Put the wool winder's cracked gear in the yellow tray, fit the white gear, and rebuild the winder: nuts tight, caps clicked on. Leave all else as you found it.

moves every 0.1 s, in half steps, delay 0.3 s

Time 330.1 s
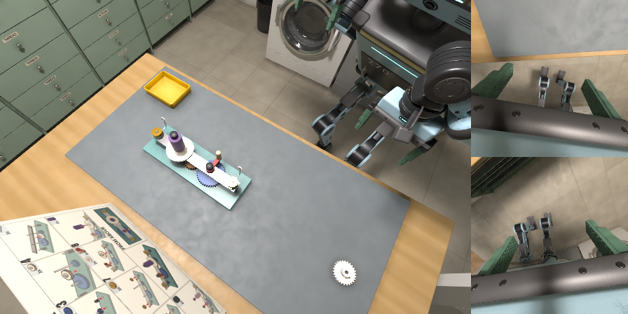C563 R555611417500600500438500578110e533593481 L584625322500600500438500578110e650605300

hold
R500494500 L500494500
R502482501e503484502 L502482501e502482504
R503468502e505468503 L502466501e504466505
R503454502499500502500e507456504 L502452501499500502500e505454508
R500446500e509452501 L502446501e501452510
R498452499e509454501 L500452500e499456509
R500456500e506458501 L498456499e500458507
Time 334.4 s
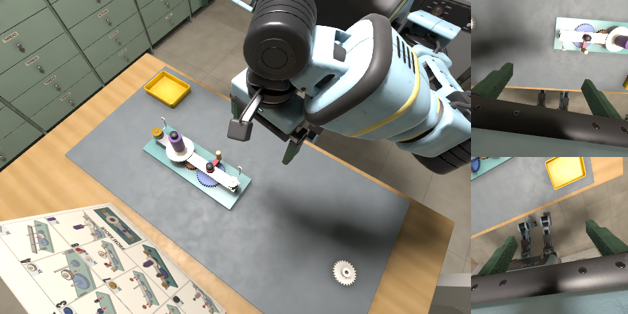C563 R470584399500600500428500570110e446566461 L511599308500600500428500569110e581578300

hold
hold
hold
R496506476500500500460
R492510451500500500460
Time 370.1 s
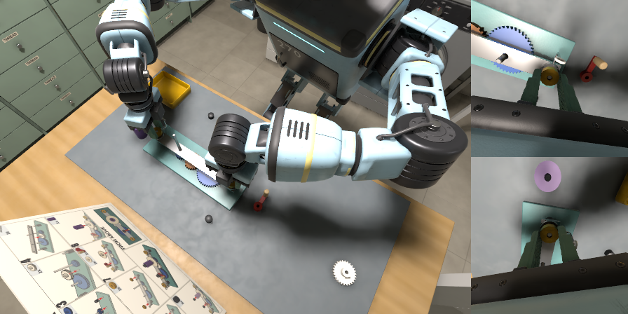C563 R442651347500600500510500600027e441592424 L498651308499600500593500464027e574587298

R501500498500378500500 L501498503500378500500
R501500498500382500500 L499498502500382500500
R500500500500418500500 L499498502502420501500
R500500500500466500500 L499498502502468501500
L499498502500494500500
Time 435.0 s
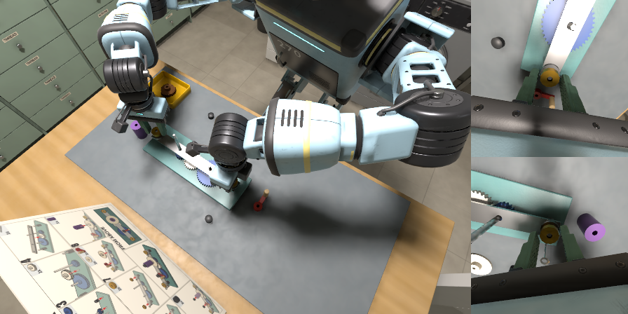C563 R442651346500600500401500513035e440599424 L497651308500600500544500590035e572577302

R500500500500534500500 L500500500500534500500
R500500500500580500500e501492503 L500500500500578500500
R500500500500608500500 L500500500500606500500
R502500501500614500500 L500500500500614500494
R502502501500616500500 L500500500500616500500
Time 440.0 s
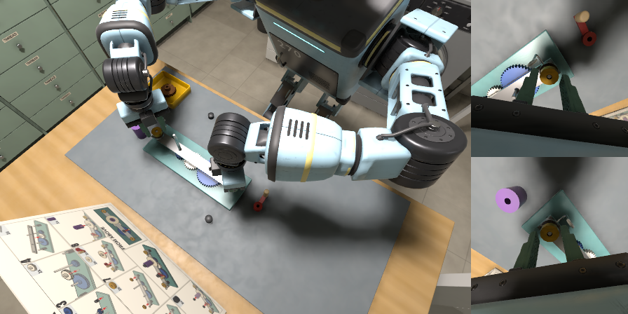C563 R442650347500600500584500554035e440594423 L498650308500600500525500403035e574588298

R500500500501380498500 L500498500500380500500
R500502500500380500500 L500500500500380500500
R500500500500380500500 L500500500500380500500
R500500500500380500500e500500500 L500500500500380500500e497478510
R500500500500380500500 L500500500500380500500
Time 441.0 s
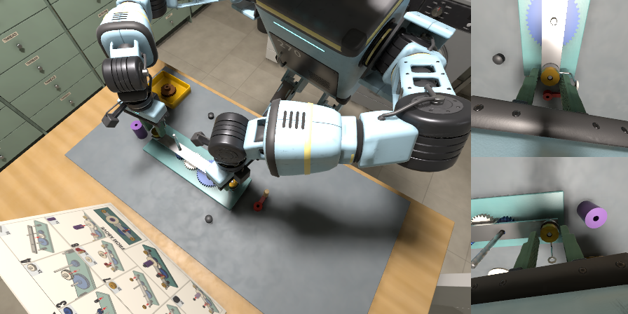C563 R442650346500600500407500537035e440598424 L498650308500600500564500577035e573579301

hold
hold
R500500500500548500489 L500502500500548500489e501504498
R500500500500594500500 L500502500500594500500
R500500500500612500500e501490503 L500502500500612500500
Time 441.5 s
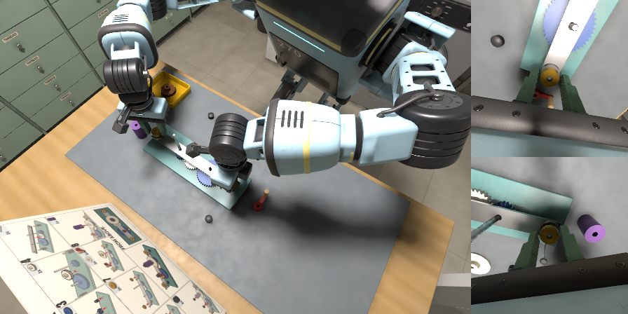C563 R442651346500600500401500512035e440599424 L498651308500600500543500590035e572578302

R500500500500616500500 L498502499500616500500
R500500500500618500500 L498502499500618500494
R500500500500620500496 L498502499500620500500
R500500500500620500500 L498502499500620500500e500512496
R500500500500620500500 L498502499500620500500
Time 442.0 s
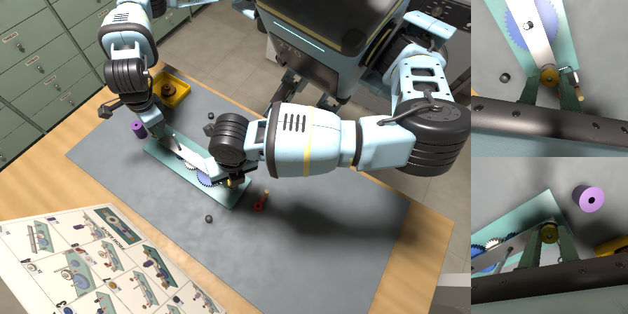C563 R442651347500600500446500584027e440598424 L498651308500600500597500526029e573581300

R500500500500620500500e501486498 L498502499500620500500
R500500500500620500500 L498502499500620500500
R500500500500620500500 L498502499500622500500
R500500500500620500500 L498502499500622500500
R501500498500620500500 L498502499499620502500e502510497
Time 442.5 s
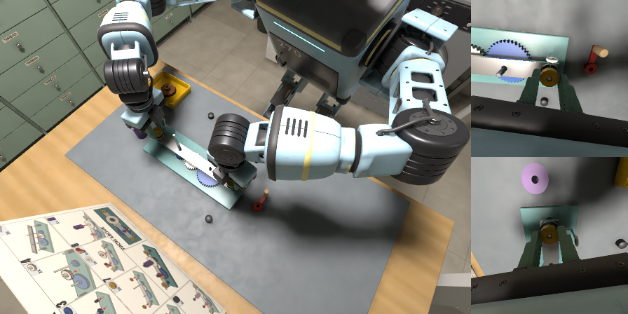C563 R442651347500600500551500586027e440596424 L498651308500600500566500425029e574586298

R501500498500622500500e503490499 L498502499501620503500
R501500498500622500500 L498502499500622500500
R500500500500620500500 L497502501500622500500
R500500500500620500500e503488499 L497500501500620500500
R500500500500620500500 L497500501502620501500
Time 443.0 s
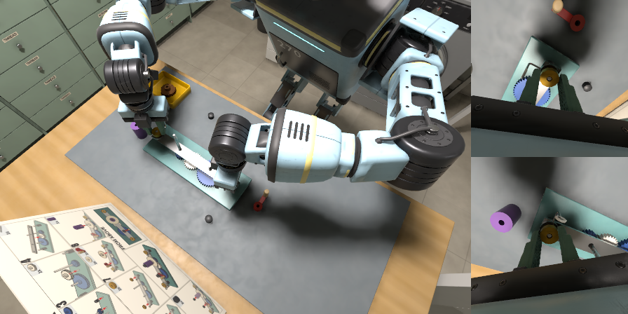C563 R442651347500600500600500491027e440594424 L498651308500600500461500408029e574590297

R501500498500620500500 L498500499502622501500e499512497
R500500500500620500500 L500502500500622500500
R500500500500622500500 L500502500500620500500
R500500500500622500500 L500502500500620500500e497508498
R500500500500620500500 L500502500500620500500
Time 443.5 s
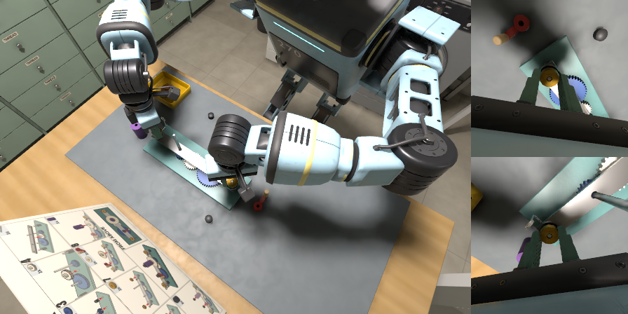C563 R443651347500600500536500407027e441591424 L498651308500600500400500496029e574594296

R500500500500620500500 L500502500500622500500
R500500500500620500500e507482497 L500502500500622500500
R500500500500618500500 L500502500500618500500e498502499
R500500500500582500500 L500502500500580500500
R500500500500534500500 L500502500500534500500
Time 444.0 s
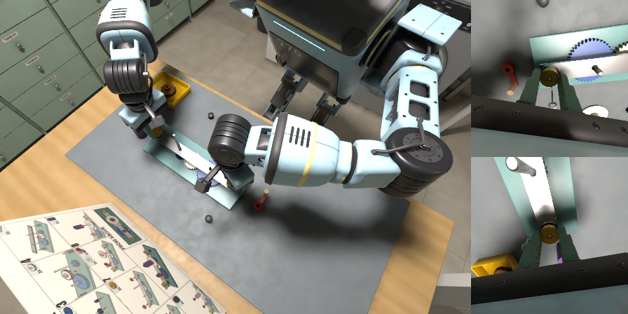C563 R443651347500600500432500427027e442589423 L498651308500600500453500588029e574596296

hold
hold
R500496500500472500515 L500498500500472500515
R500494500500442500508 L500496500500442500506
R500492500500412500500 L498494499500412500500
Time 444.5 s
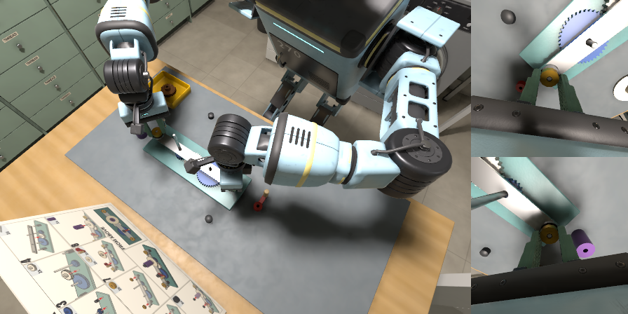C563 R443651346500600500406500466027e443586423 L498651308500600500499500600029e574597296

R498496499500392500500 L498494499500392500500
R498498499500384500500 L500496500500382500500e501484503
R500500500500382500500 L500498500500380500500
R500500500499380502500 L500498500500380500500
R499502502500380500500 L500502500500380500500
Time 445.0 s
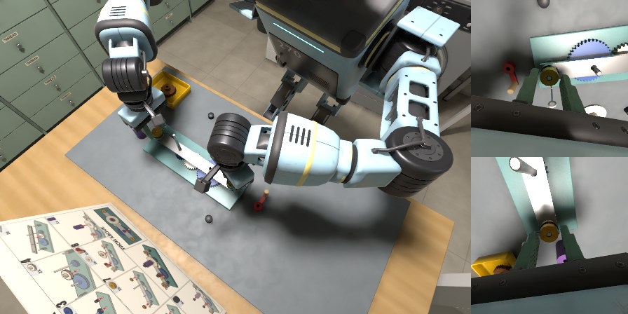C563 R442650346500600500451500413035e442588423 L497650308500600500434500575035e574596296

R500500500500380500500 L500500500500380500500e501486503
R500500500500382500500 L500500500500382500500
R500500500500382500500e500502500 L500498500500380500500
R500500500500380500500 L500500500500380500500
R500500500500380500500 L500500500500382500500
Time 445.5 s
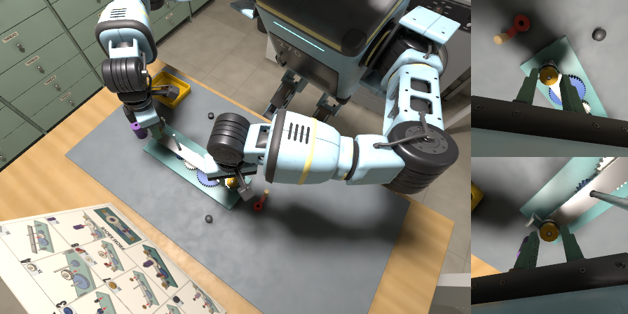C563 R443650347500600500556500417035e441592424 L498650308500600500404500474035e574593297

R500500500500380500500 L500500500499382502500e501486503
R500500500500380500500 L500500500499380502500
R500500500500382500500 L500500500500380500500
R500502500500382500500 L500500500500380500500e500486504
R499500497500380500500 L500500500500380500500
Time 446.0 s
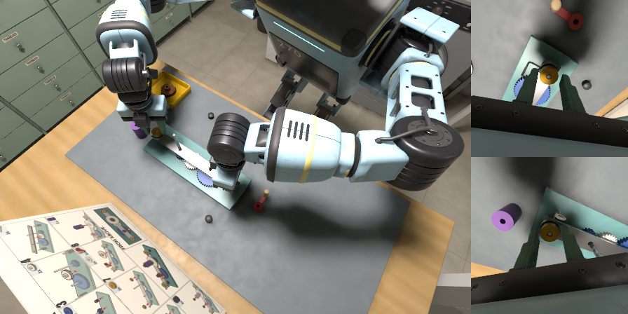C563 R442650347500600500599500513035e441594423 L498650308500600500480500402035e574590297

R500500500500380500500 L500500500500380500500e499482506
R500500500500380500500 L500500500500380500500
R500500500500380500500e499502502 L500498500500380500500
R500500500500382500500 L500500500500380500500
R500498500500382500500 L500500500500380500500e495480509
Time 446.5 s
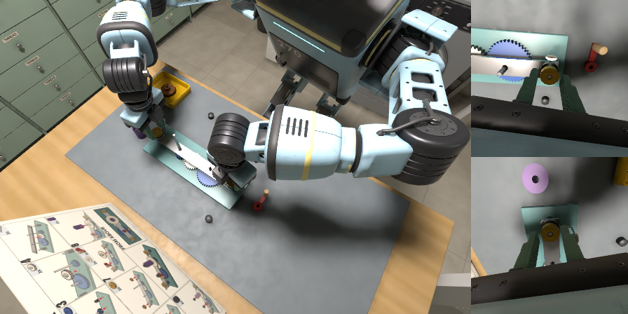C563 R442650346500600500533500595035e440596423 L498650308500600500579500439035e574586298

R500500500500380500500 L500500500500380500500
R500500500500380500500 L500498500500382500500
R500502500502384501500 L500502500500386500500
R500506500502402501500 L500504500500402500500e494482510
R500508500500428500500 L500508500500426500500
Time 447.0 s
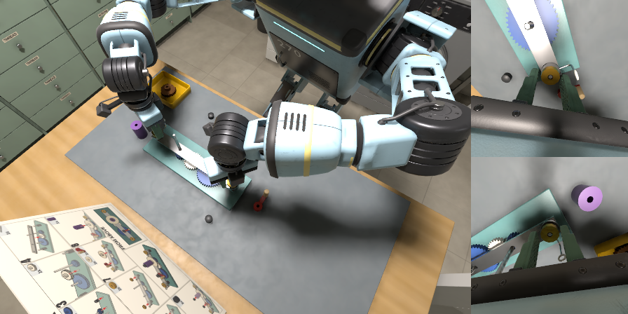C563 R442650346500600499430500571035e440598424 L498650308500600500590500544035e573581300

R502506501500460500500 L500506500500460500500
L500502500500486500500
hold
hold
R500502500500548500489e501492503 L502500501500548500489
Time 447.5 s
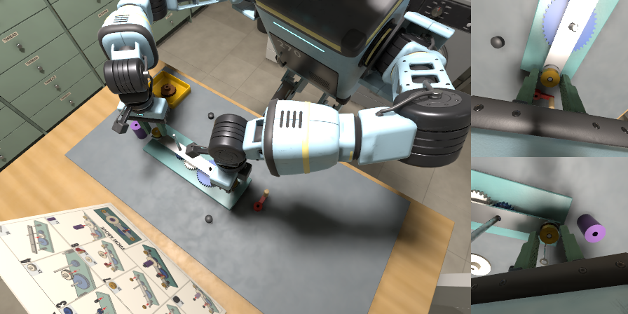C563 R442651346500600500401500513035e439600424 L497651308500600500543500590035e572578302

R500502500500594500500 L502500501500596500500
R500500500500614500500 L500502500500616500500
R500500500500618500500 L498502499500620500500
R500500500500620500500 L498502499500622500500
R500500500500622500500e502490501 L500502500500620500500e501516494
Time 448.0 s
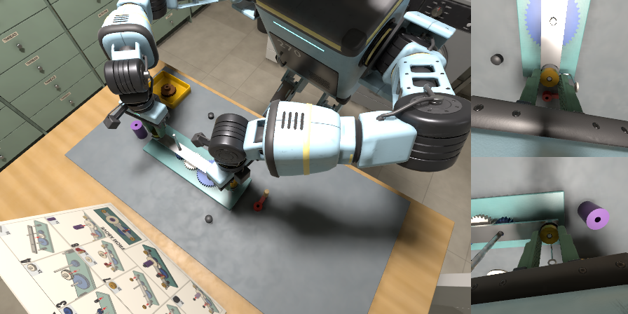C563 R442652346500600500416500554027e440599424 L498651308500600500578500563029e573579301

R500500500500622500500 L498502499500620500500
R500500500500620500500 L499502497500620500500
R500500500500620500500 L498502499500620500500
R500500500500620500500e500490500 L498502499499620502500e503512495
R500500500500620500500 L498502499501622503500
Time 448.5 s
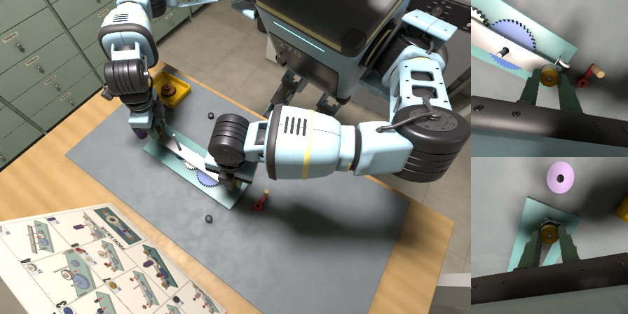C563 R442652347500600500512500599027e440597424 L498651308500600500591500458028e573584299

R500500500500620500500 L498502499502622501500
R500500500500622500500 L498502499500620500500
R500500500500620500500e503488499 L498502499500620500500e499512497
R500500500500620500500 L498502499500620500500
R500500500500622500500 L498502499500622500500
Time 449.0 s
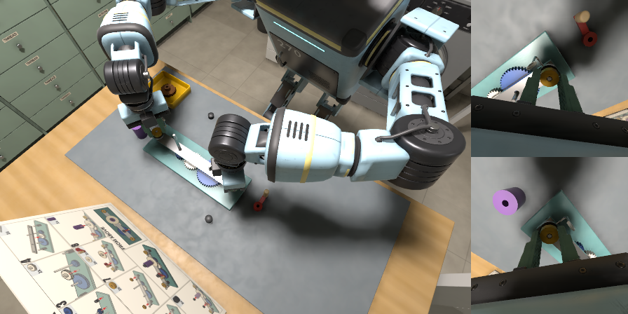C563 R442652347500600500594500533027e440596424 L498651308500600500501500400028e574589297

R500500500500620500500 L498502499502620501500e502512497
R500500500500620500500 L500502500502620501500
R500500500500620500500 L500502500500622500500
R500500500500620500500e503488499 L500502500500622500500
R500500500500622500500 L500502500500620500500
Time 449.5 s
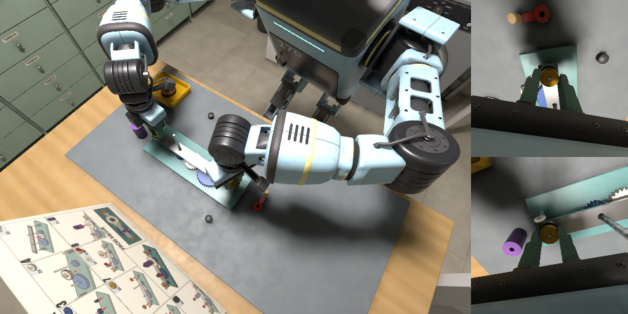C563 R443652347500600500571500430027e440593424 L498652308500600501411500455028e574592297

R500500500500620500500 L500502500500620500500e498506499
R500500500500620500500 L500502500500622500500
R500500500500622500500 L500502500500622500500
R500500500500622500500 L500502500500620500500
R500500500500616500500e507482497 L500502500500614500500e498504499
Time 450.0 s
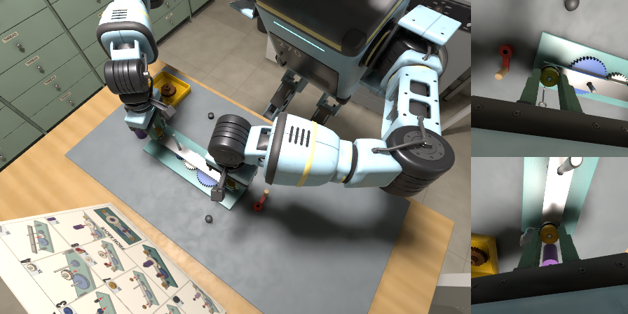C563 R443652347500600500469500405027e441590424 L498652308500600500421500561028e574595296

R500500500500576500500 L500502500500576500500
L500502500500530500500
R500500500500504500500
hold
R500500500500498500514 L500502500500498500515
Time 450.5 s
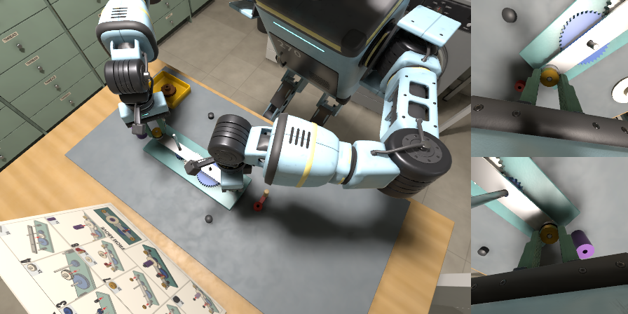C563 R443652346500600500406500465027e442587423 L498652308500600500497500600028e574597296

R500496500500478500508 L500498500500476500507
R500492500500452500500 L498494499500450500500
R498492499500422500500 L498492499500422500500
R498494499500400500500 L500494500500400500500
R501498498500390500500 L500496500500390500500e501486503
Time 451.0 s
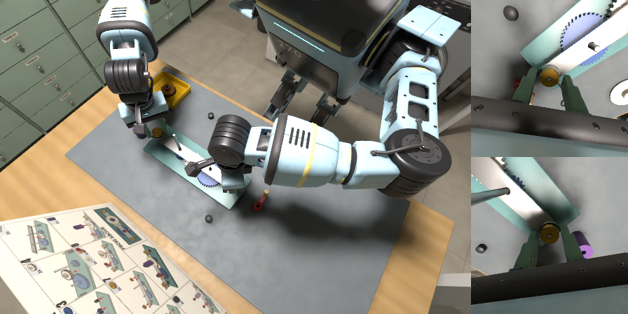C563 R443651346500600500411500455035e442587423 L498651308500600500486500599035e574597296

R500500500500388500500 L500498500500388500500
R500500500500388500500 L500498500500388500500
R500500500500388500500 L500500500500388500500
R500500500500388500500e498504499 L500500500500388500500e502486504
R500500500500388500500 L500500500500388500500
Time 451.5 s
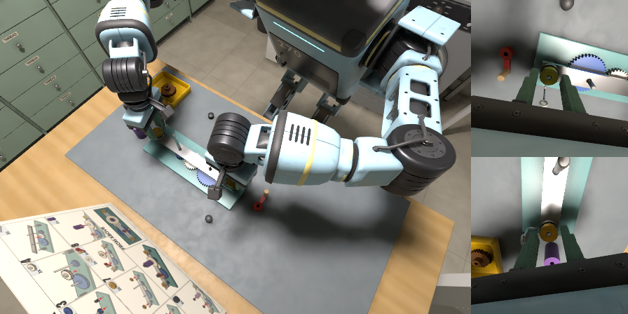C563 R443650346500600500484500401035e441590423 L497650308500600500412500547035e574594296

R500500500500388500500 L500498500500388500500
R499500502500388500500 L500500500500388500500
R498500499500388500500 L500500500500388500500e501488503
R500500500500388500500 L500500500500388500500
R500500500500388500500 L500500500500388500500
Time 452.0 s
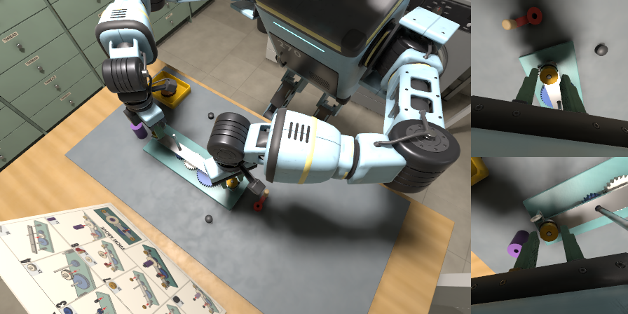C563 R443650347500600500577500436035e441592423 L498650308500600500415500448035e574592297

R500500500500388500500e499502502 L500500500499388502500e502482504
R500502500498388499500 L500500500499388502500
R503500499498388499500 L500498500500388500500
R500502500500388500500 L500502500500388500500
R500500500500388500500 L498500499500388500500e499482506
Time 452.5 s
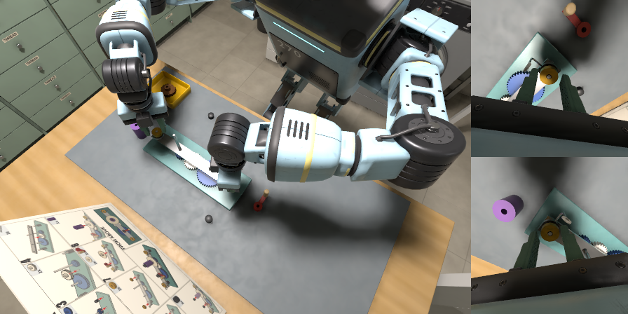C563 R442650347500600500594500534035e440595423 L498650308500600500502500400035e574589298

R500500500500390500500 L500500500500388500500
R500500500500390500500 L500500500500390500500
R500506500500406500500 L502506501500408500500
R500510500500430500500 L500510500500430500500
R500510500500460500500 L500508500500458500500
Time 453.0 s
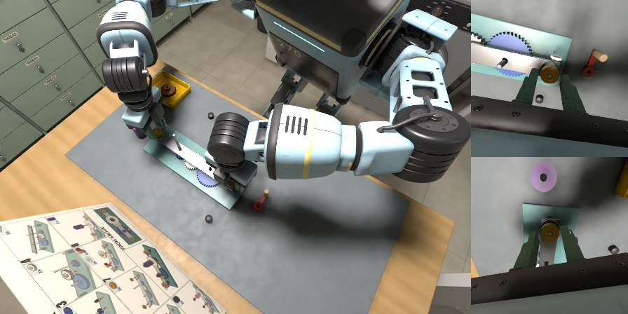C563 R442650347500600500519500598035e440597424 L498650308500600499587500451035e573584299

R500504500
R500500500500498500500
hold
R500500500500506500484e501490503 L500500500500506500484
R500500500500544500500 L500500500500544500500e500500500
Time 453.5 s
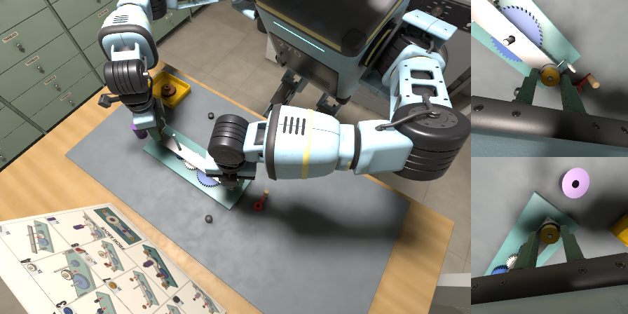C563 R442652346500600500475500597035e440599424 L498652308500600500600500493035e573584299

R502500501500590500500 L500500500500590500500
R500500500500612500500 L500502500500614500500
R500500500500618500500 L500502500500620500500
R500498500500620500500 L500502500500620500500
R500498500500618500490 L500502500500618500500e502510497
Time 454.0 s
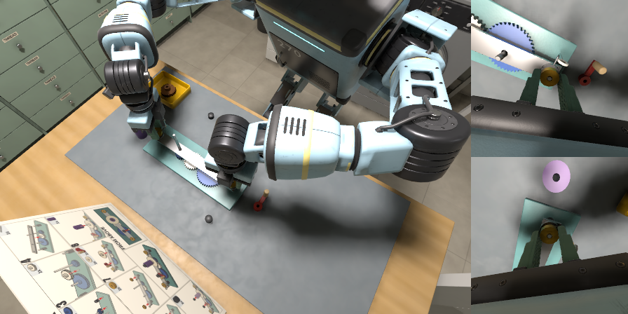C563 R442652347500600500518500598027e440597424 L498652308500600500587500451029e573584299

R500498500500618500500 L500502500500618500500
R500500500500620500500e501490498 L500502500500620500500
R500500500500620500500 L500502500500620500500
R500500500500618500500 L500502500500618500500
R500500500500618500500e504486498 L501502498500618500500
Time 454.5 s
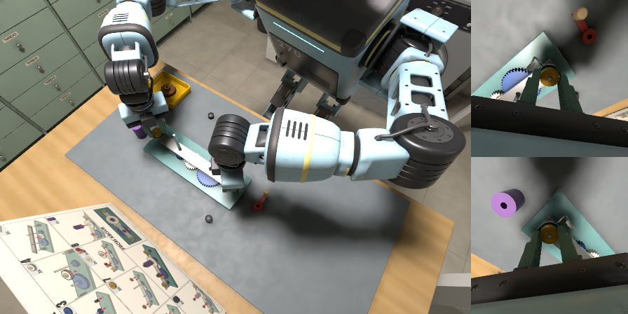C563 R442652347500600500596500529027e440596424 L498652308500600500496500400029e574588298

R500500500500616500500 L501502498500618500500
R500500500500600500500 L501500498500600500500e498506499
R500500500500580500500 L501500498500580500500
R500500500500570500500 L499500497500570500500
R500500500500566500500 L499500497500566500500
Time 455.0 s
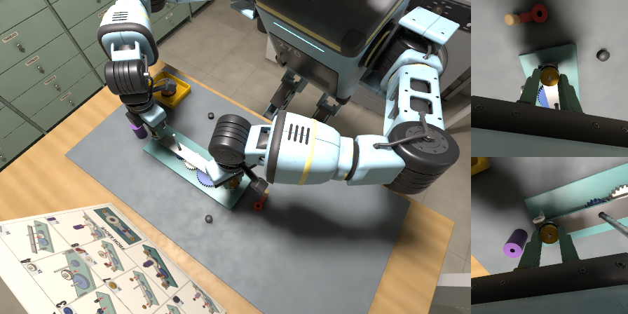C563 R443652347500600500571500429027e441593424 L498652308500600500410500457029e574593296

R500500500500566500500 L499500497500566500500
R500500500500564500500 L499500497500566500500
R500500500500550500500 L499500497500552500500
R500500500500476500500 L499500502500476500500
L501500503
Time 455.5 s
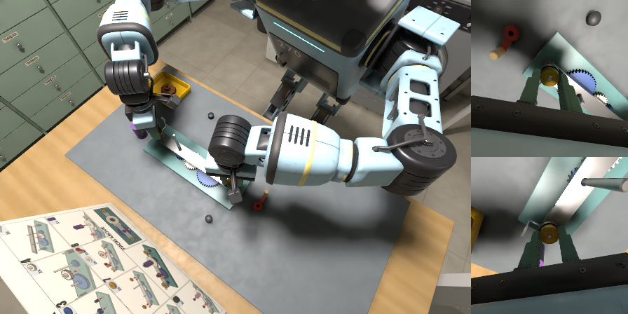C563 R443652347500600500514500401027e441592424 L498652308500600501402500519029e574594296

hold
hold
hold
R500500500500526500500
R500498500500552500500
R500498500500562500500
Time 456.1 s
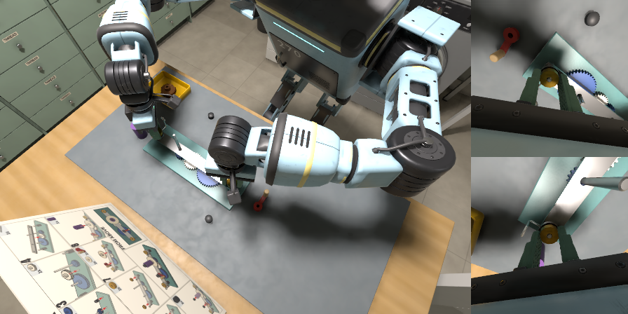C563 R443652347500600500519500402027e441592424 L498652308500600501401500515029e574595296

R500498500500562500500
R500500500500494500500 L500500500500500500500
hold
R500500500500484500500
hold
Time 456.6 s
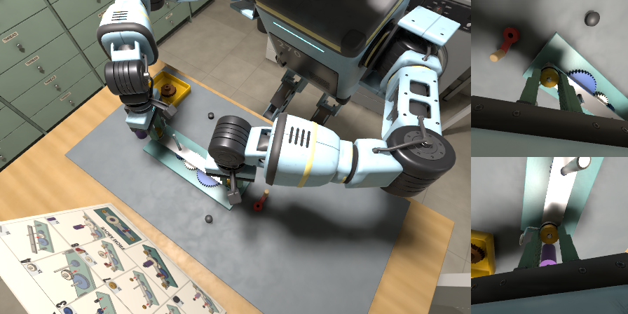C563 R443652347500600500479500402027e441592424 L498652308500600501401500515029e574595296

hold
R500500500500498500515 L500500500500500500514
R500500500500498500508 L500500500500500500506
hold
hold
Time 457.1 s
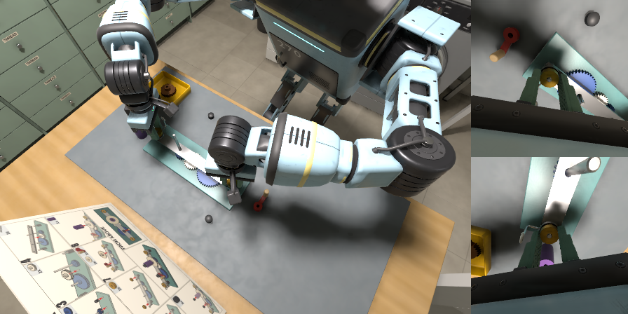C563 R443652347500600500491500400027e441592424 L498652308500600501401500515031e574595296

R500498500
R500484500 L500492500
R500466500 L502480501
R499452502 L514474492500508500500
R503446502 L529476480500516500500
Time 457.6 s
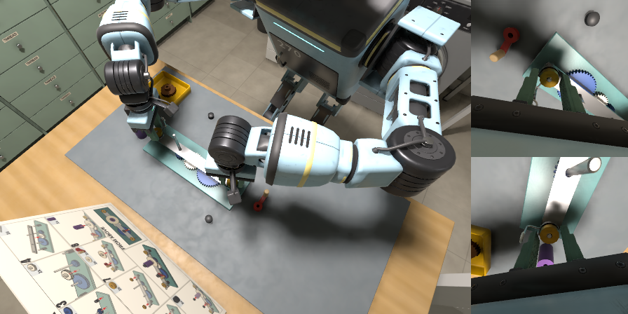C563 R443652347500600500492500400035e441592424 L498652308500600501401500515035e574595296

R525454506 L547488465500526500500
R553470509 L562500456498534499500
R579488516 L562514456498538499500
R599496518e505480503 L551526463500540500500
R606506522e507480500 L531532477500534500500
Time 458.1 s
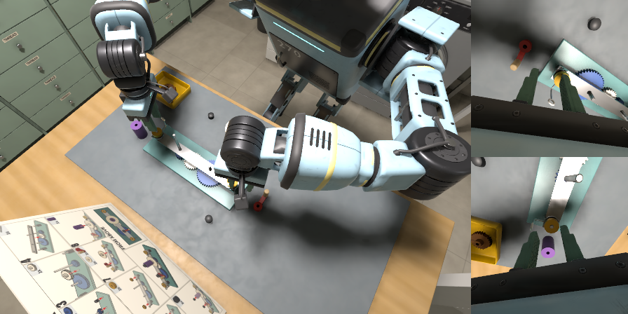C563 R446640348500600500492500400035e442587424 L505647302500600500404500529035e580593294

R606514522 L516532489500526500500
R603520523 L505520496500514500500
R604524521 L501508498
R603532518
R599542518
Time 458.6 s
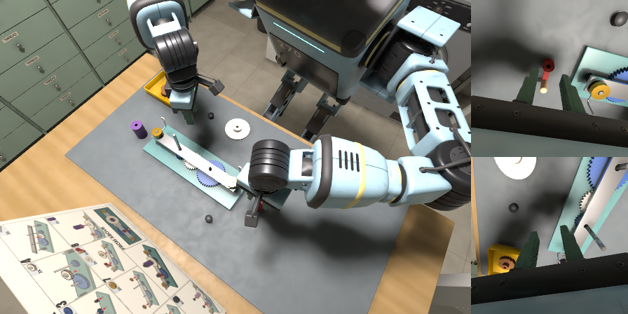C563 R472641353499600500492500400035e443582425 L515654295500600500417500556035e592598291

R584552516
R566560514
R543556510
R520546505
R506526501
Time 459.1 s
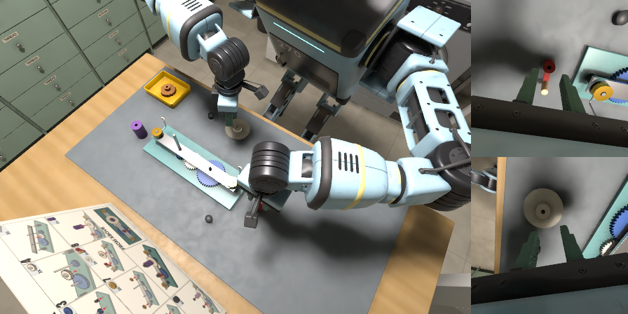C563 R498652358499600500492500400035e447583417 L515654295500600500418500557035e592598291

R502510501
hold
hold
R497516501500500500509 L500526500500500500505
R496530500e499510497 L503548499500498500500e500514500
R496528500 L503554499
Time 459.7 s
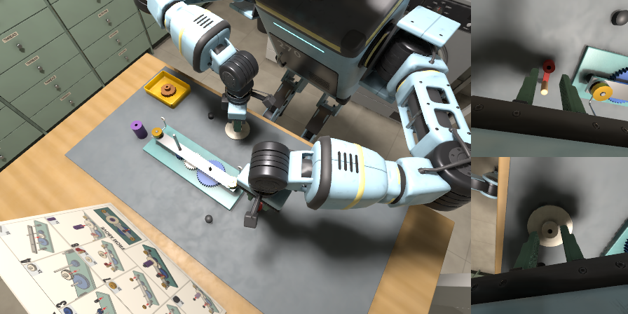C563 R502660359500600500492500400035e449588412 L515654295500600500418500557035e592598291

R498516499 L501542498
L500532500
R500502500 L500518500
hold
hold
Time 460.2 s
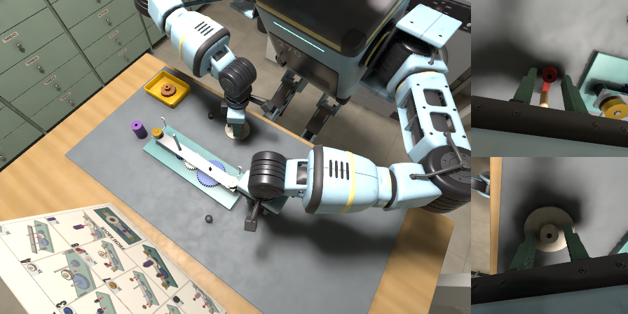C563 R501665359500600500492500400044e449590412 L515664295500600500417500556040e592602290

hold
R500500500500500500475
hold
hold
hold
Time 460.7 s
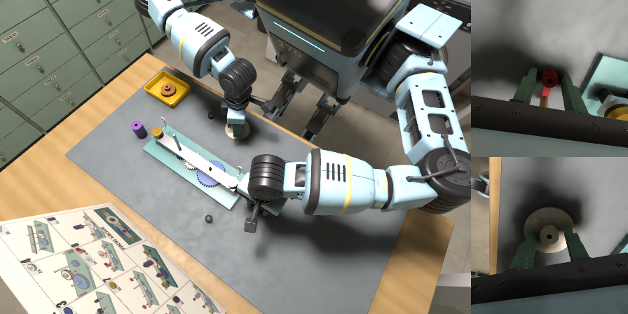C563 R501665359500600500492500400044e449590412 L515666295500600500417500556040e592603290

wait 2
R498486499500500500490
R497460498
R486434492
R472416485
R456410473
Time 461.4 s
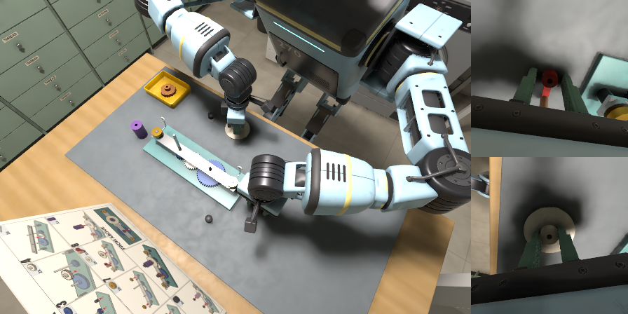C563 R501664359500600500492500400027e449589412 L515666295500600500417500556040e592603290

R442416465
R430428457
R421438452
R416448449
R410458448
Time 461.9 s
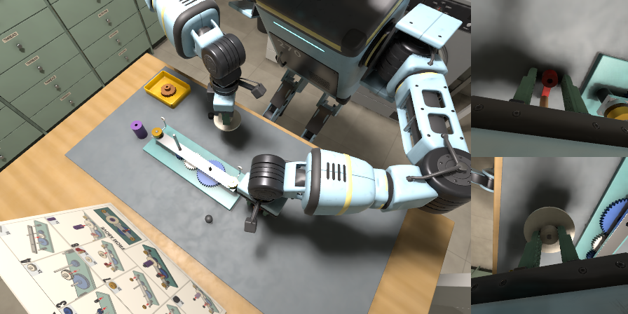C563 R492643354500600500492500400027e448581417 L515666295500600500417500556040e592603290

R412472449
R420488454
R436504463
R459518475
R479520488
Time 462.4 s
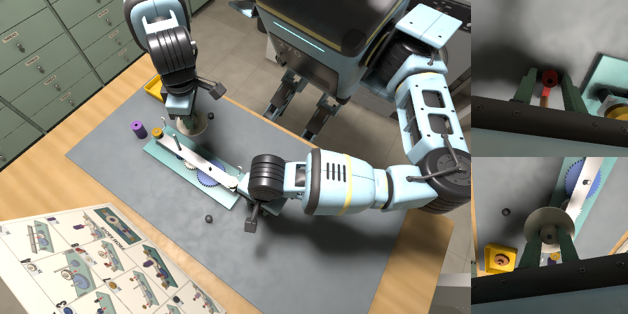C563 R470630340501600500492500400027e450580414 L515666295500600500417500556040e592603290

hold
hold
hold
hold
R502502501
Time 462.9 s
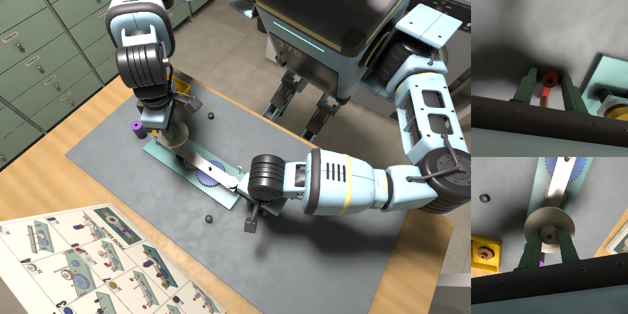C563 R460633334500600500492500400027e451584411 L515666295500600500417500556040e592603290

R502508501
R500516500
R501512498
Re502496501
hold
hold
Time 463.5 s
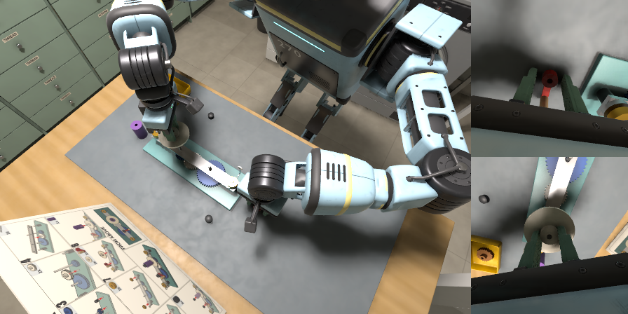C563 R460634335500600500492500400027e451584411 L515666295500600500417500556040e592603290

R500526500
R500550500
R500560500
R501556503
R501552503
